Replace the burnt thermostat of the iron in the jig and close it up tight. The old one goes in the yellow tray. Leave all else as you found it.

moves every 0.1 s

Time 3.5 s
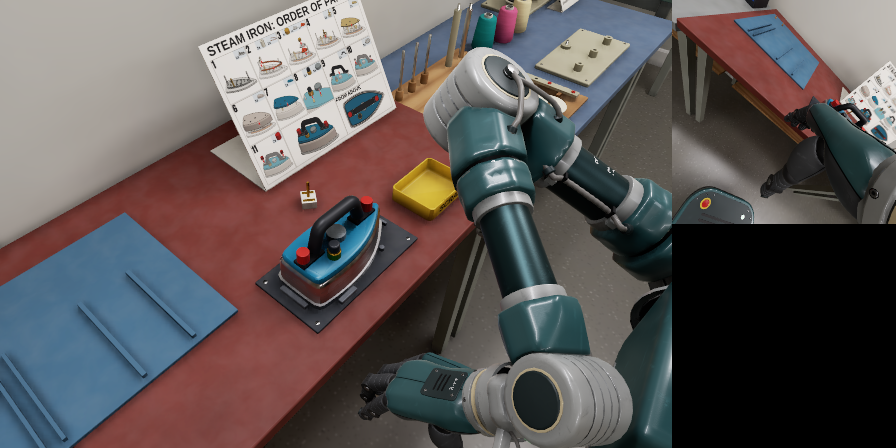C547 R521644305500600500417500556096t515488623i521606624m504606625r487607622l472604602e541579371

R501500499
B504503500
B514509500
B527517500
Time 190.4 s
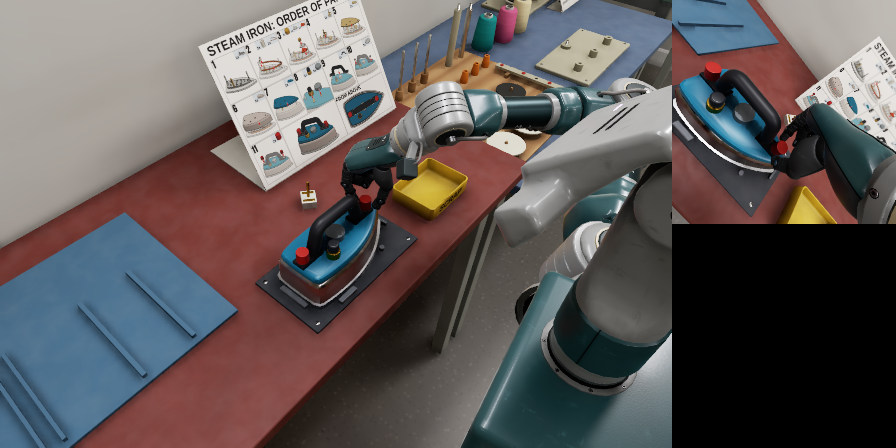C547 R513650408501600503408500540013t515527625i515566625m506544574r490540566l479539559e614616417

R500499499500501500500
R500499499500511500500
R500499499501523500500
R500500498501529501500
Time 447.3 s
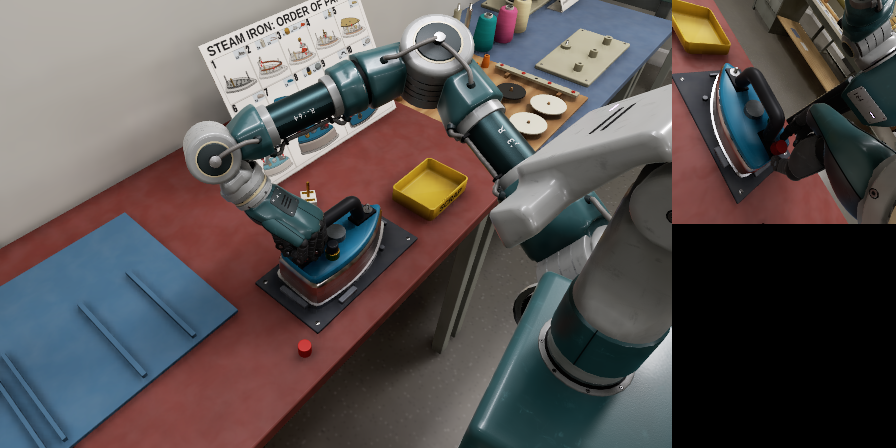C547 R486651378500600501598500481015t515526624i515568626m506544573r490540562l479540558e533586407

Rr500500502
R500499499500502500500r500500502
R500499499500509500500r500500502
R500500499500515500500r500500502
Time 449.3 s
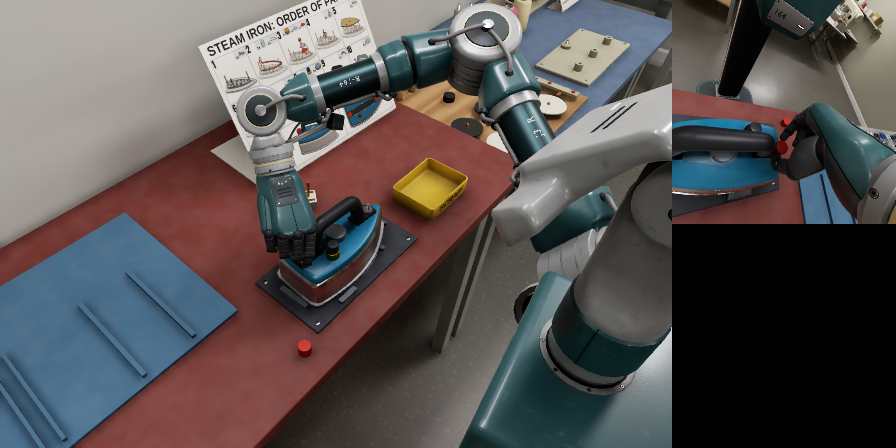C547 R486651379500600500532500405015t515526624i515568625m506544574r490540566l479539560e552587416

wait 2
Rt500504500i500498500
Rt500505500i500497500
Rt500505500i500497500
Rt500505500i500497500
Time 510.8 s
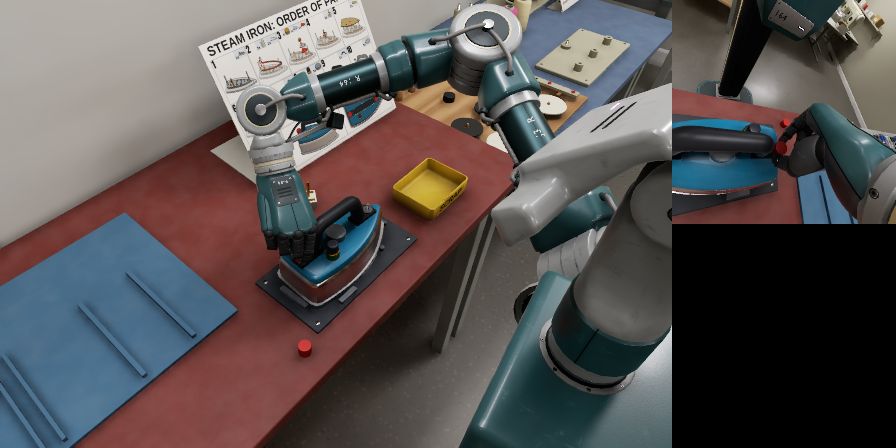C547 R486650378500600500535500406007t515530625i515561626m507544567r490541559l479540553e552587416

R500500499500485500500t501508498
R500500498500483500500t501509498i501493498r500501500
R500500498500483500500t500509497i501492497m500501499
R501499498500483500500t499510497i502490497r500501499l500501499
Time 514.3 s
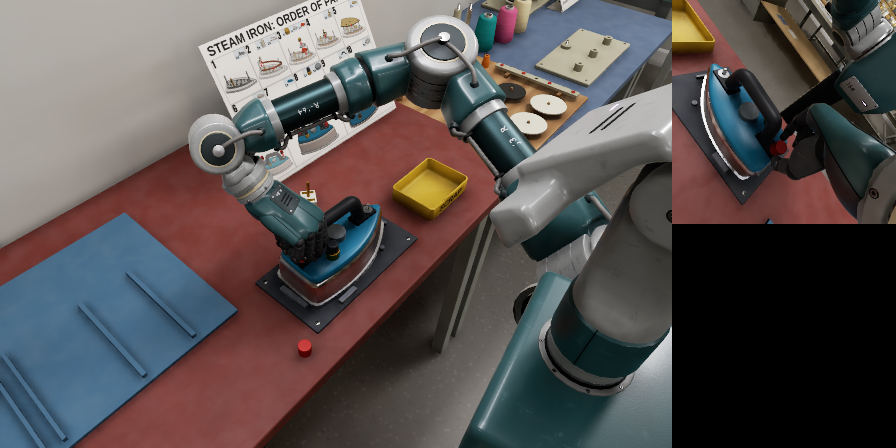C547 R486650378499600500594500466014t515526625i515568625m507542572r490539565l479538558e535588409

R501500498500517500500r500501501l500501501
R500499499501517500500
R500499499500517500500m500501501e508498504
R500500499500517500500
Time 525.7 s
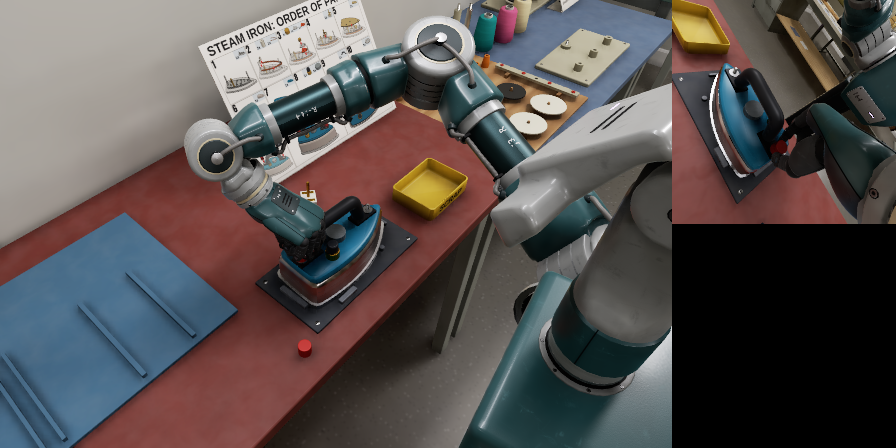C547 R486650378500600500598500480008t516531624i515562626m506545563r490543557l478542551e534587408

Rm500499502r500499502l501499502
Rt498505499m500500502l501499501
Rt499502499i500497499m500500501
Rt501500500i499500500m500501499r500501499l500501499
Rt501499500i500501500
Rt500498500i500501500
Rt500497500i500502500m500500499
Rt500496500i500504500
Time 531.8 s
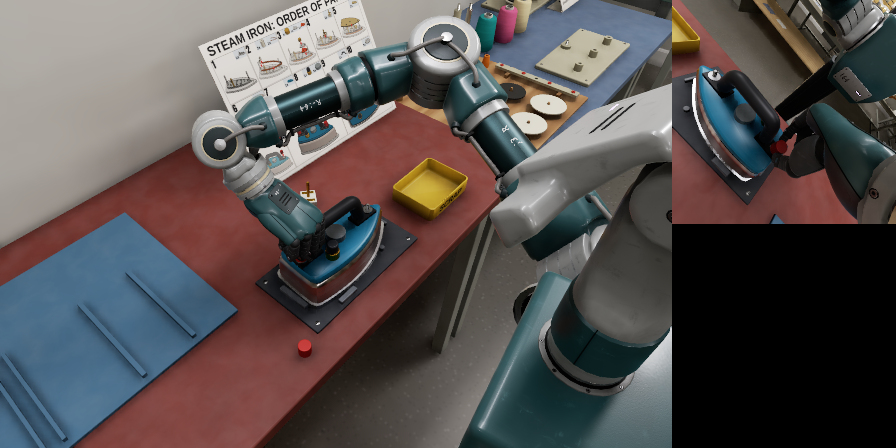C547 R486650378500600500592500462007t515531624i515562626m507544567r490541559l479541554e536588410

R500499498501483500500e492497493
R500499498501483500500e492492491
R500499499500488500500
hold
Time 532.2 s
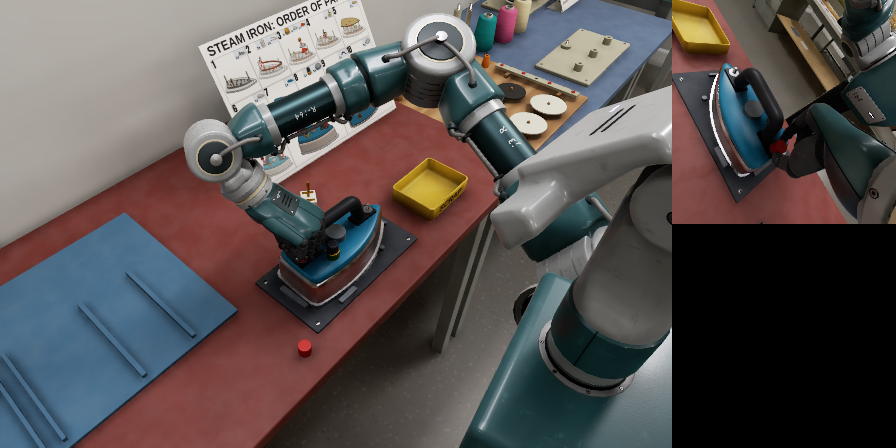C547 R486650378500600500598500481007t515531624i515562626m507544567r490541559l479541554e534586407

hold
Rt500504499
Rt500502500i500497500
Rt501500500i500501500
Rt500499500
Rt500498500i500501500
Rt500497500i500502500
Rt500496500i500503500
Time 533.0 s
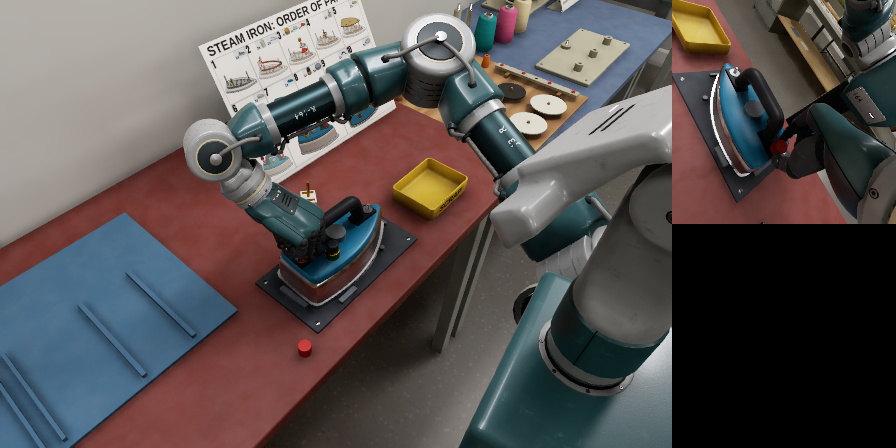C547 R486650378500600500598500481011t515529624i515565626m507544567r490541559l479541554e534586407

Rt500498500
Rt500499500i500502500m500500502r500500502l500500502
Rm500498504l500500503
Rr500500502
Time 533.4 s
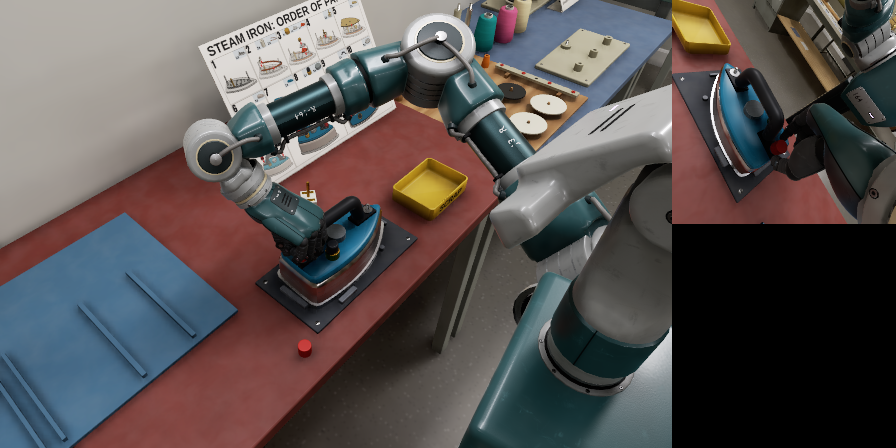C547 R486650378500600500598500481014t515526624i515568626m507543569r490541561l478541555e534586407

Rm499499503r500500502
Rm499500502r500500502l500500502
Rr500500502
Rm500501502r500500502
R500500498501505500500l500499501
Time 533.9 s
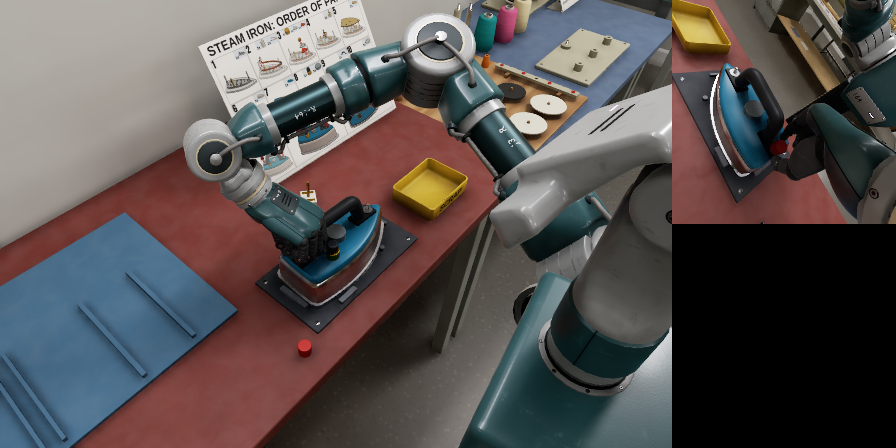C547 R486650378500600500598500480014t515526624i515568626m506542573r490541564l478541558e534586407

R500500498501512500500
R501499499500516500500m500501501r500499501
R500499499500517500500m500501501l501499501e507499504
R500499499500518500500r500499501
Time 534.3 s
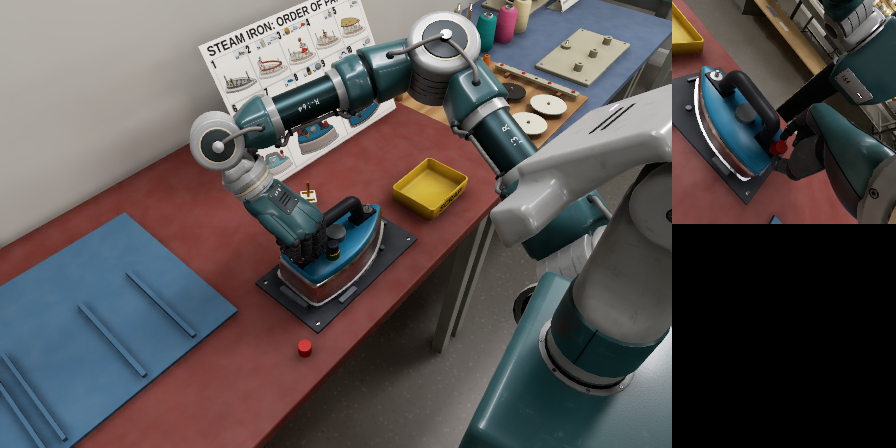C547 R486650378500600501591500458014t515526624i515568626m506543574r490540566l478539559e536586408

R500500498500518500500
R500500499500517500500
R501499499500517500500
R501499499500517500500
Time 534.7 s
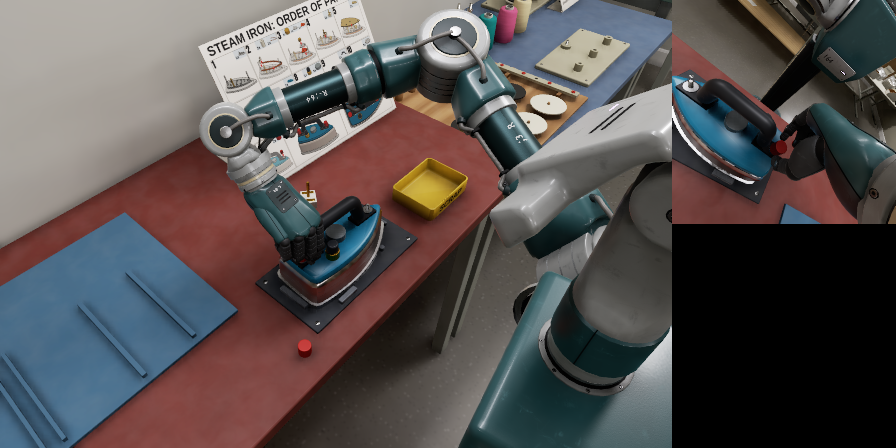C547 R486650378500600501576500435015t515526624i515568626m506544574r490540566l479539560e540586411

R500500498500517500500
R500500498500517501500
R501499499500517501500
R501499499500517500500e512497504
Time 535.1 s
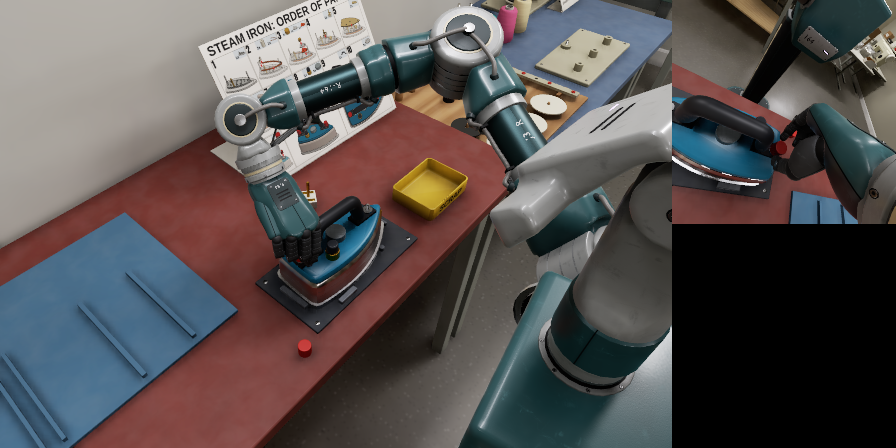C547 R486650378500600501557500418015t515526624i515568626m506544574r490540566l479539560e545586413

R500500499500518500500
R500500499500518500500
R500499499500517500500
R500499499500512500500
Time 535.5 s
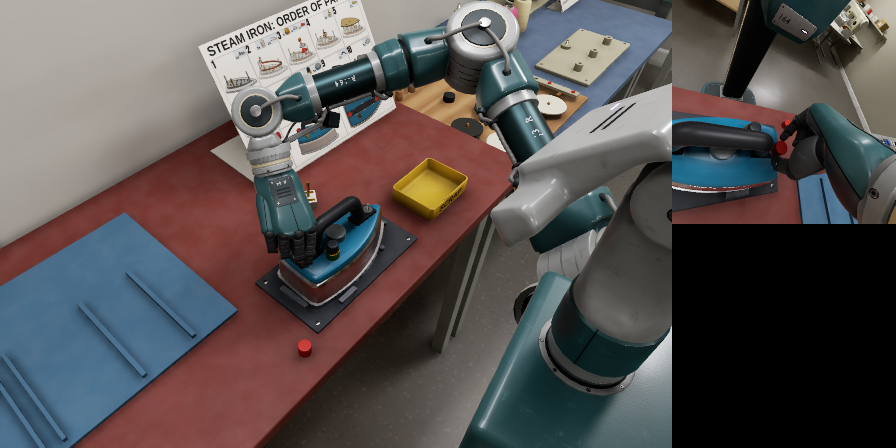C547 R486650378501600501534500406015t515526624i515568626m506544574r490540566l479539560e550585415

hold
hold
Rt501501500i500497499
Rt500505500i500493500
Rt500505500i500494500
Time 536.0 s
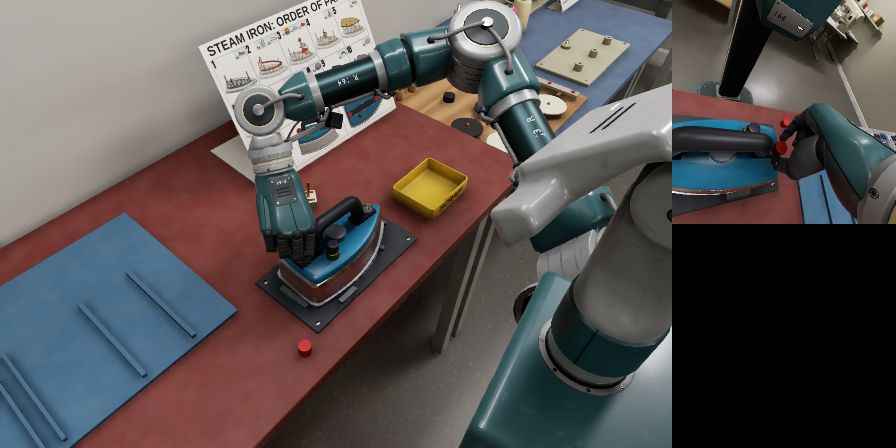C547 R486650378501600501533500406012t515528624i515565626m506544574r490540566l479539560e551585415

Rt500505500i500494500
Rt500499500i501493500
Rt500503499i500495499
Rt501508498i502492497m500500498r500500498l500500498
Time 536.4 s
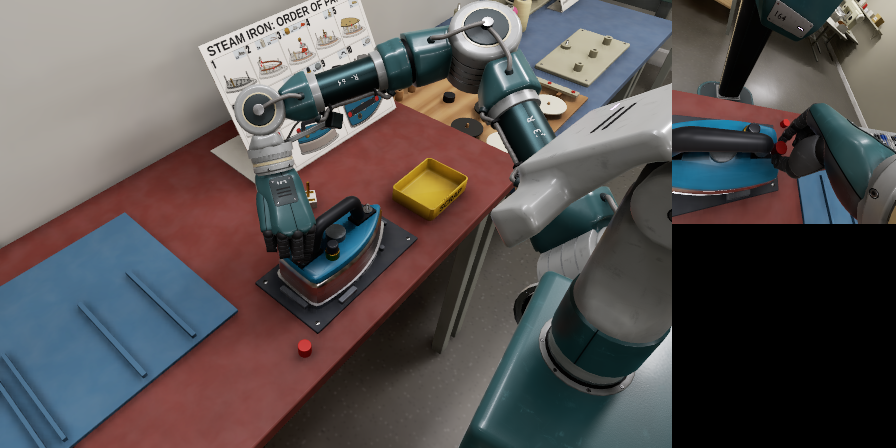C547 R486650378501600500533500406009t515529625i515561627m506544574r490540566l479539560e551585415

Rt501514496i502489495m500500497r500500497l501500497
Rm500500497
Ri502488496m500500497r500500497l501501497
Rm500500497r500500497
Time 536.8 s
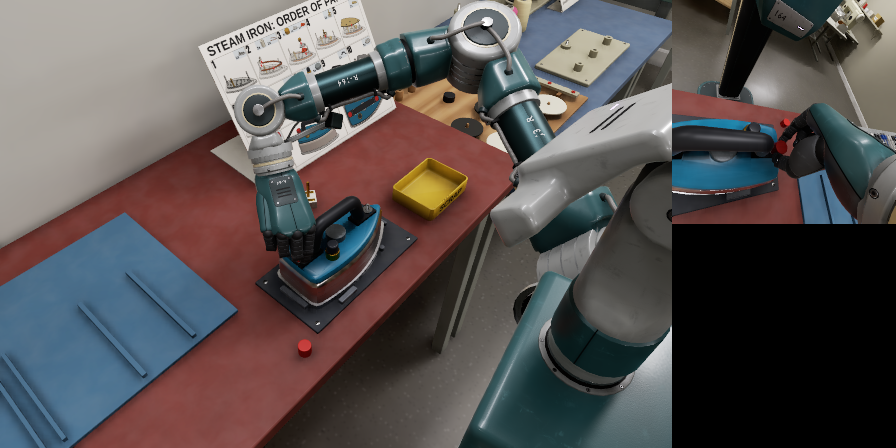C547 R486650379501600500533500406006t515531624i516561625m506544571r490540563l479539556e551585415

Rm500500497l500500498
Rm500500497r500501497l500500498
R501499498500495500500
R501499498500488500500m500500497r500501497l500501498
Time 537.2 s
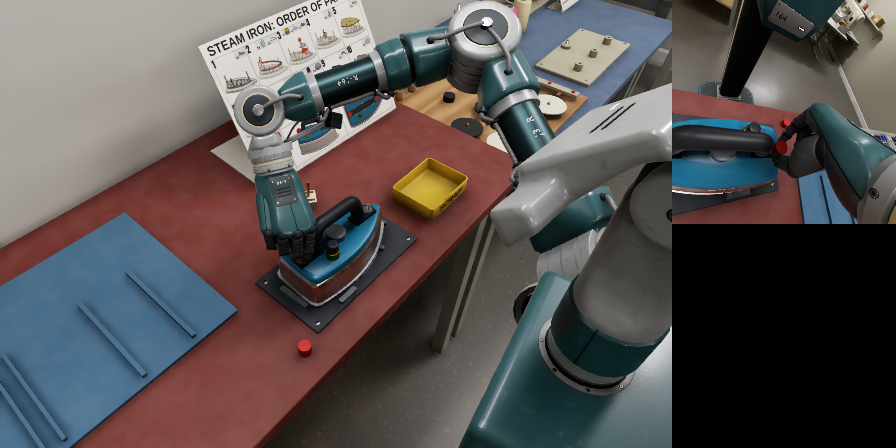C547 R486650378501600500535500406007t515531624i516561625m506544567r490541559l479540554e551585415

R501499498500483500500
R501499498500482500500t502512497m500500497r500501498l500501498
R500499498500483500500
R500499498500483500500
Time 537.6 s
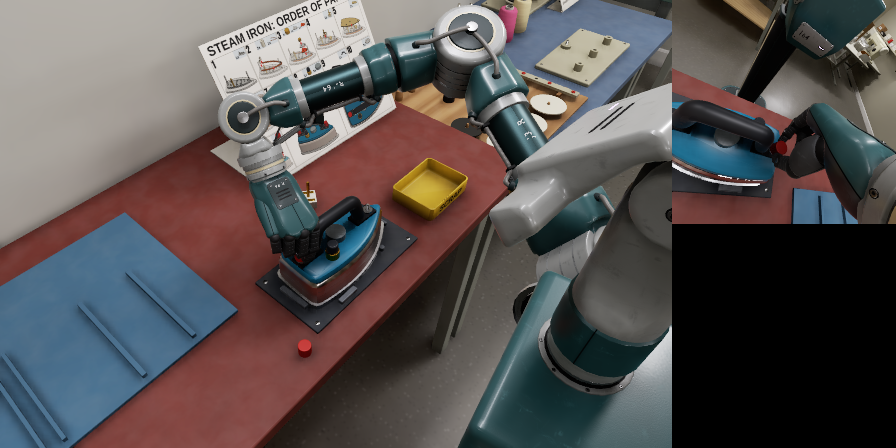C547 R486650378500600500558500418007t515531624i516560625m507544564r490542557l478541551e545586413

R501499499500483500500m500501499r500501499l500501499
R501499499501482500500
R500499499501482500500e488497493
R500499499500483500500
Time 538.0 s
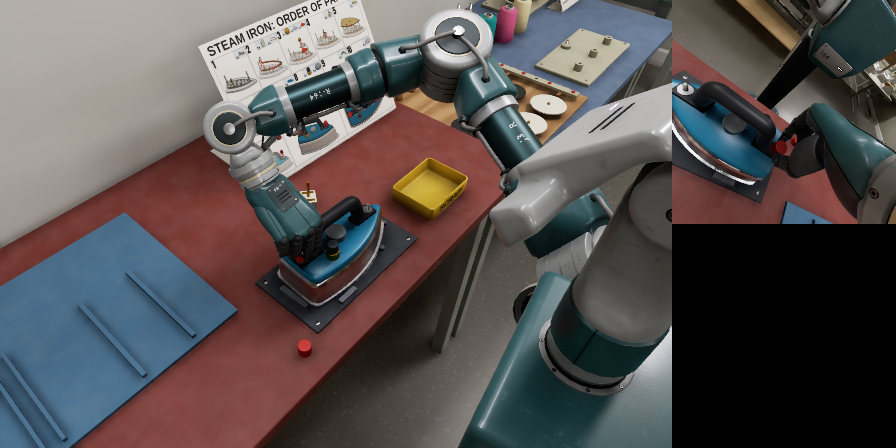C547 R486650378500600501577500437007t515531624i516561625m507545563r490542556l478542551e540586411

R500499499500483500500
R500499499501483500500
R500499499501483500500
R500499498500483500500
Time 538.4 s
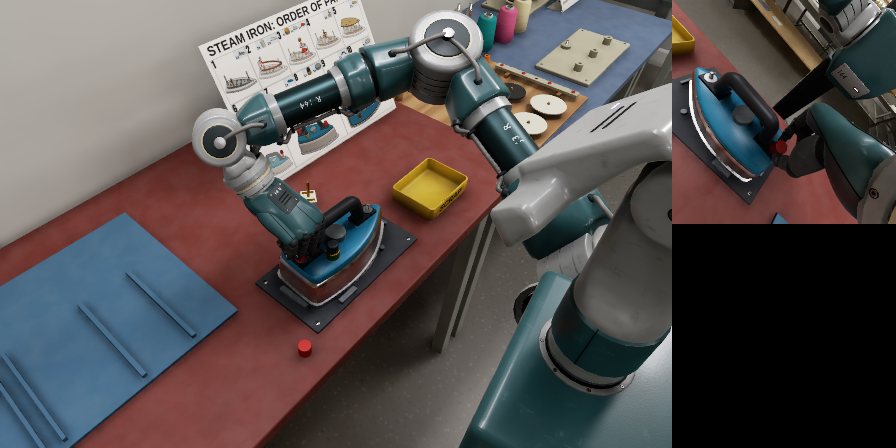C547 R486650378500600501591500458007t516531624i516561626m507545563r490542556l478542550e536586409

R500499499500483500500
R500500499500483500500
R500500499501487500500
hold
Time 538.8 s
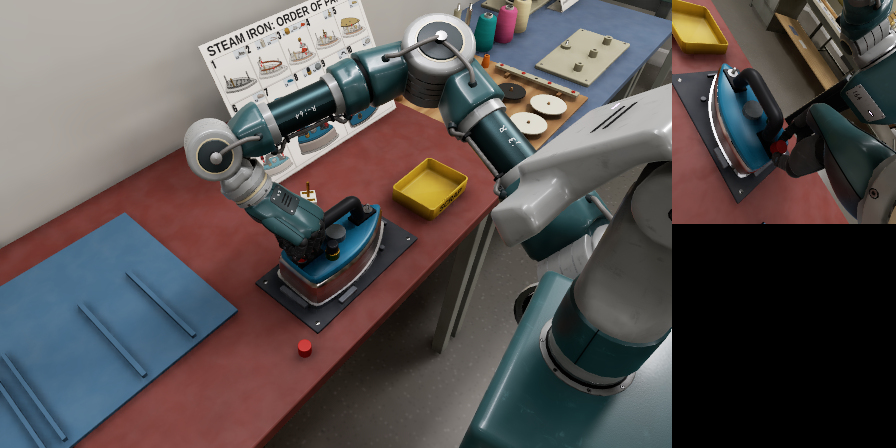C547 R486650378500600500598500481007t516532624i516561626m507545563r490542556l478542550e534586407

R500499499
hold
Rt501510497i501488496
Rt500504499i500495499
Rt500499500i501500500
Ri500501500
Rt500498500i500501500
Rt500498500i500502500
Rt500496500i500503500
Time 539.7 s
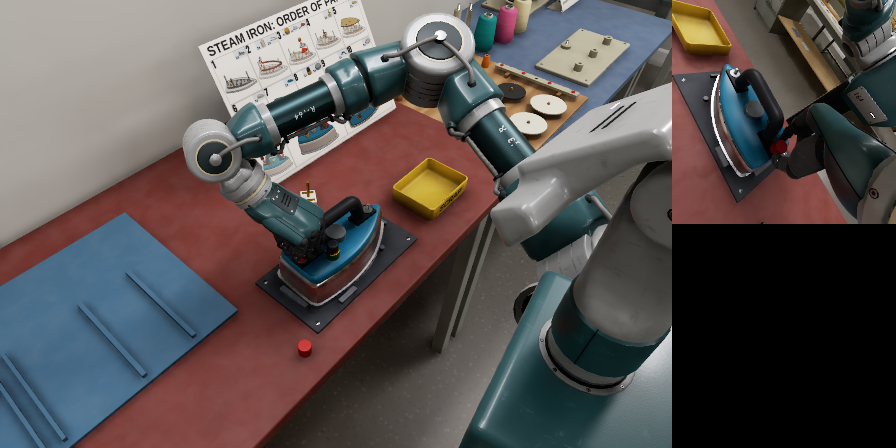C547 R486650379500600501598500481011t515529624i516565626m507545563r490542556l478542550e534586407

Ri500504499m500498503r500500503l500498504
Ri499503499m500499506r500499504l500499503
Rm500500506r500498507l501498505
Rm500500506r500500504l501499503
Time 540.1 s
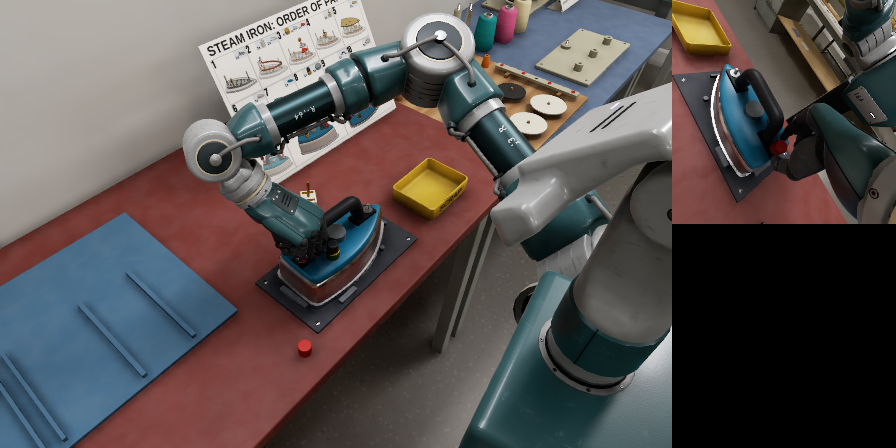C547 R486650378500600501598500481015t515526624i515568625m507544569r490541562l478540555e534586407

Rm500500502r500500504
Rm500500502l500500502
R501500498500505500500m500500502
R501500498500512500500r500500502l500500502
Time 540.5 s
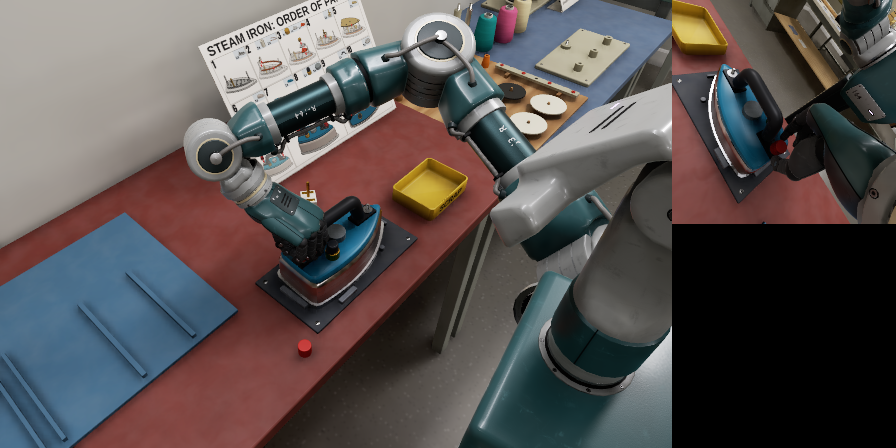C547 R486650378500600501597500476015t515526624i515568625m507544572r490541564l478539558e534586407

R500499499500517500500m500500502r500499501l500500502e506500503
R500499499500518500500m500500502r500499501
R500499498500517500500
R501500498499517500500
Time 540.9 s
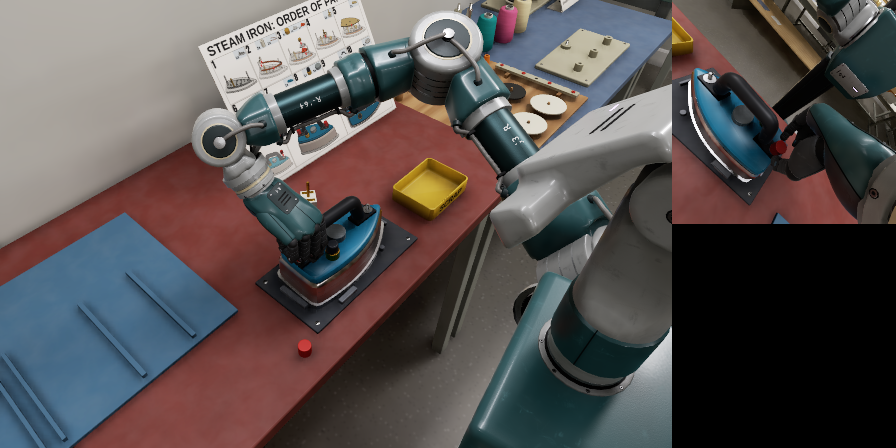C547 R486650378500600501588500452015t515526624i515568625m507543574r490540566l478539559e537586409

R500500498500518500500
R500499499500518500500
R500499499500517500500
R500499499500517500500
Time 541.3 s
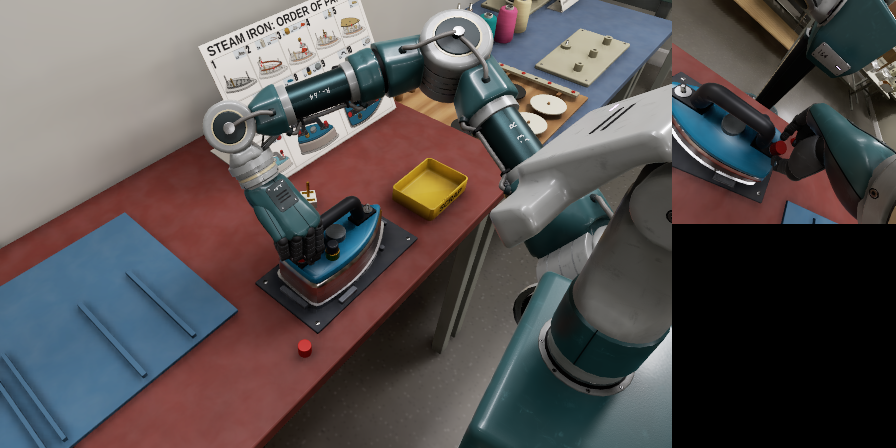C547 R486650378501600501572500430015t515526624i515568625m507543574r490540566l478539559e541587412

R500499499500517500500e511498505
R501499499500517501500
R501500498500517501500
R501500498500517500500
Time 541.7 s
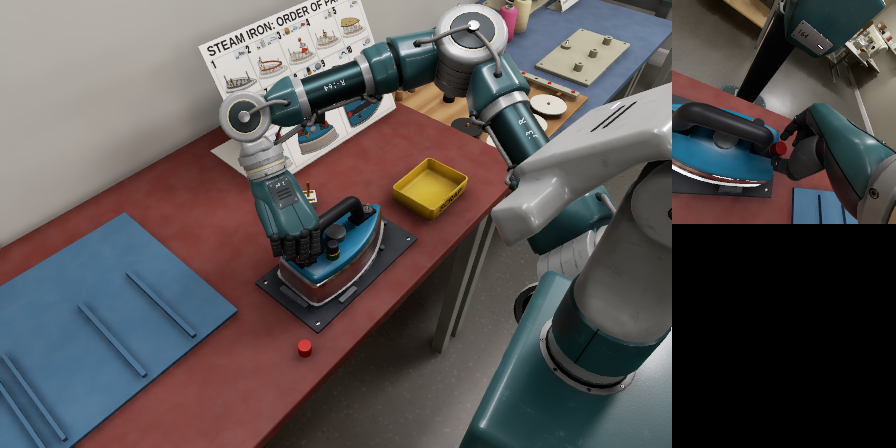C547 R486650378500600500551500414015t515526624i515568625m507543574r490540566l478539559e546586414

R500499499500518500500
R500499498500517500500
R500499498500512500500
hold
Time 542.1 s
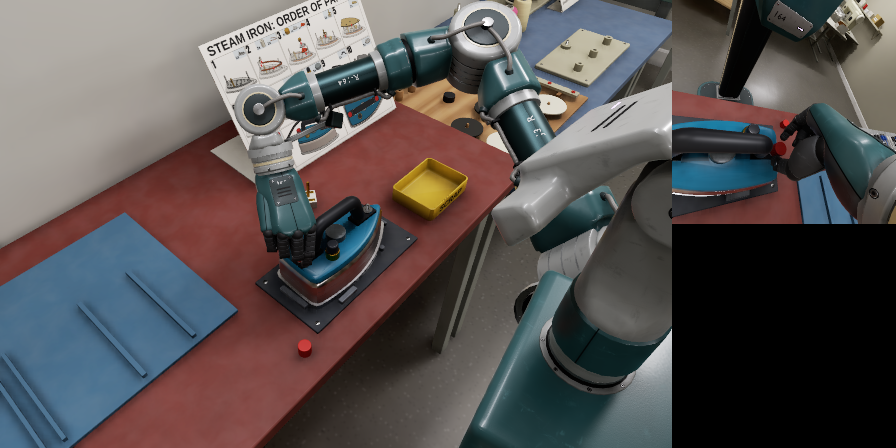C547 R486650378501600500532500405015t515526624i515568625m507543574r490540566l478539559e551586416

hold
Rt500501500
Rt500505500i500496500
hold
Rt500502500i500496500
